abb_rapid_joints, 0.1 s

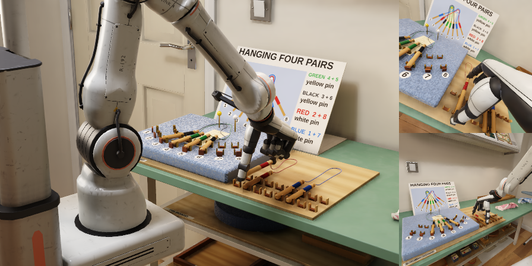R joints 12 4 135 63 28 -88, 533 22 59, -4 19 -98, 98 19 0, 89, tips 22 -7 177, 21 141 178, 9 64 89, -15 61 79, -32 59 72. Torso joints 453. Camera -602 -1124 713, 60 73 -33, 78 -63 0
MoveAbsJ [11.9,3.9,135.0,62.7,27.8,-87.7], vmax, fine, tool0;
g_MoveTo 88.5;
Set_thumb [21.6,-7.2,177.0];
Set_index [21.3,141.5,178.3];
Set_middle [9.0,63.8,88.7];
Set_ring [-14.7,61.3,79.3];
Set_little [-31.7,59.0,72.1];
Set_torso [453.4];

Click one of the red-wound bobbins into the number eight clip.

MoveAbsJ [14.0,4.8,134.1,61.7,29.1,-89.1], vmax, fine, tool0;
g_MoveTo 73.6;
Set_thumb [21.4,2.0,178.7];
Set_index [21.2,133.3,181.0];
Set_middle [9.0,63.4,88.9];
Set_ring [-14.6,60.9,79.5];
Set_little [-31.1,58.9,72.3];
